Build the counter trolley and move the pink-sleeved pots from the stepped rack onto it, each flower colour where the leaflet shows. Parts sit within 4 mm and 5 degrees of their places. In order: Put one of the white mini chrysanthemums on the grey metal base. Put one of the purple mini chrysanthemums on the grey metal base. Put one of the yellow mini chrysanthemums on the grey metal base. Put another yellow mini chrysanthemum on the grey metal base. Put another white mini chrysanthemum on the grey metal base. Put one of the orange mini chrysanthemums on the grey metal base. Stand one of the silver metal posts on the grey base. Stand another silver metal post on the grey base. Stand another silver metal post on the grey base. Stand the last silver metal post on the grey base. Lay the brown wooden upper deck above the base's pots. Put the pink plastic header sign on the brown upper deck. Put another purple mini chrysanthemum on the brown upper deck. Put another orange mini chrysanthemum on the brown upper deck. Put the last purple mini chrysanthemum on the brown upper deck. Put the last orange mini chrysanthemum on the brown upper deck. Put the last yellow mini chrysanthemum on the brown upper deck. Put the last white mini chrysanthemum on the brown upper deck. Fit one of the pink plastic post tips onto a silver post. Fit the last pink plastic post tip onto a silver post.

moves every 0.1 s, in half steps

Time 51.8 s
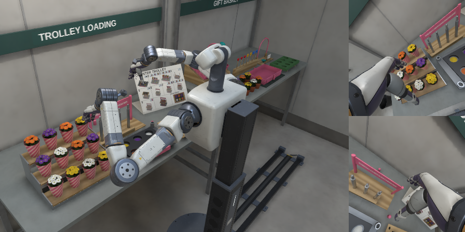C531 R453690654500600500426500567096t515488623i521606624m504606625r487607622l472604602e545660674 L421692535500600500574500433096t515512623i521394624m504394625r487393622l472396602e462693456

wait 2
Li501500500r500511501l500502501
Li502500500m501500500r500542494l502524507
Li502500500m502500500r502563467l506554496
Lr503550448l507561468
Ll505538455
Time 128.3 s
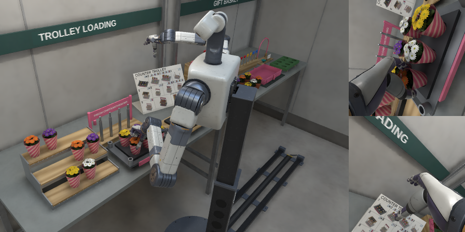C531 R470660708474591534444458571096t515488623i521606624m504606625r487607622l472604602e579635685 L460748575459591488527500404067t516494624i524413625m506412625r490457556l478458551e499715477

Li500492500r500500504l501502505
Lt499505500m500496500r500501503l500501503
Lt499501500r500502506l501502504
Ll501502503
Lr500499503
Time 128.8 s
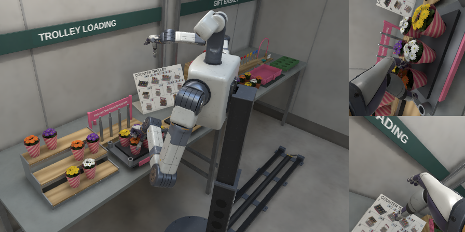C531 R470660708474591534444458571096t515488623i521606624m504606625r487607622l472604602e579635685 L460748575459591488527500404082t515501625i524405625m506405625r490460563l479461556e499715477

Lr500500502l500500502
Lr500500502
Ll500500501
L500486500l500500501
L500462500
L494442504500500498500
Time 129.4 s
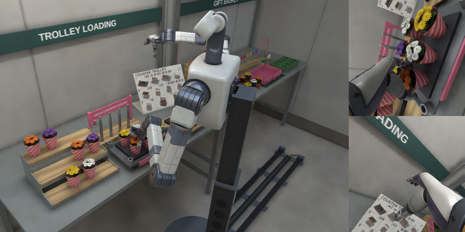C531 R470660708474591534444458571096t515488623i521606624m504606625r487607622l472604602e579635685 L460745575459591488527500404081t515501625i524405625m506405625r490459565l478461559e498715477

L483432509502500496500
L465432520502500492500
L442434530503500488500
L427440542503502484500
L419448545503504482500
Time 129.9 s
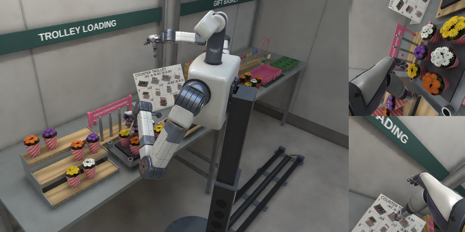C531 R470660708474591534444458571096t515488623i521606624m504606625r487607622l472604602e579635685 L449728581467594491526500404081t515501625i524405625m506405625r490459565l478461559e486712488

L417454547505504482500
L415458547505502482500
L413462549505502482500
L413468549505502480500e427442548
L411474551505504480500e420428537
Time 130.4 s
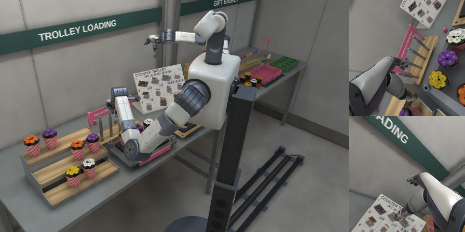C531 R470660708474591534444458571096t515488623i521606624m504606625r487607622l472604602e579635685 L428717594484599495523499403081t515501625i524405625m506405625r490459565l478461559e468701504

L407480548505502482500e427426540
L413494547507502482500e451438551
L419506543507502484500
L442522532505502488500
L469534518502500494500
